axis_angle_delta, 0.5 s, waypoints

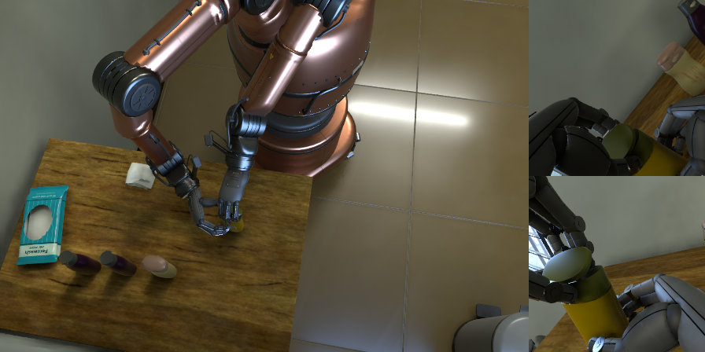R 327 -458 70, 70 62 -34, 66 -75 0, 26, tips 14 16 105, 18 55 105, 3 55 105, -10 55 102. L 325 -450 136, 25 -27 -93, -62 69 -37, 21, tips 12 -22 104, 17 -55 105, 4 -57 105, -10 -53 101. Camera 628 -537 1131, -30 19 -93, 58 81 -2

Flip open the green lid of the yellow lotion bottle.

right position: -0.1 0.0 0.0; rotation: 0.81 0.58 -0.12 0.3; gripper: 1.1; thumb: 0.0 3.2 -1.1; index: -0.1 -1.6 -0.6; middle: 0.0 -0.8 -0.3; ring: 0.0 -0.5 -0.1
left position: -0.9 0.9 0.8; rotation: -0.79 -0.61 0.03 2.0; gripper: 2.5; thumb: 0.1 0.4 0.1; index: 0.0 -0.3 0.0; middle: 0.0 -0.4 0.0; ring: 0.0 -0.4 0.1
